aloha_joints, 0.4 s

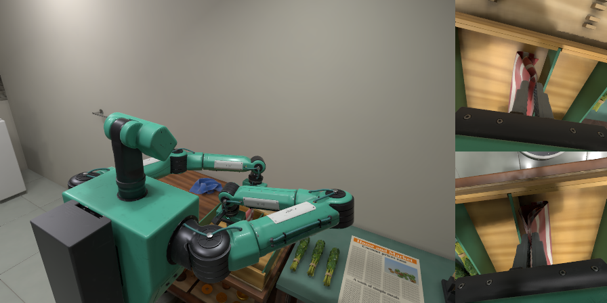R joints 100 40 -107 135 -101 79 93, 415 -138 155, 14 -2 -99, -5 100 -2, 4. L joints 86 -5 -88 56 -87 91 -116, 638 -128 156, -14 -3 -99, 5 -100 3, 11. Torso joints 657. Base. Camera -356 -516 912, 80 44 -41, 50 -87 5
[1.502, -0.088, -1.541, 0.981, -1.515, 1.595, -2.025, 0.10, 1.743, 0.703, -1.867, 2.355, -1.756, 1.378, 1.617, 0.04, 0.657, 0.000, 0.000, 0.000]

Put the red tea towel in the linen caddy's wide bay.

[1.475, -0.004, -1.532, 1.072, -1.519, 1.552, -2.031, 0.05, 1.715, 0.596, -1.872, 2.312, -1.770, 1.408, 1.688, 0.03, 0.657, 0.000, 0.000, 0.000]
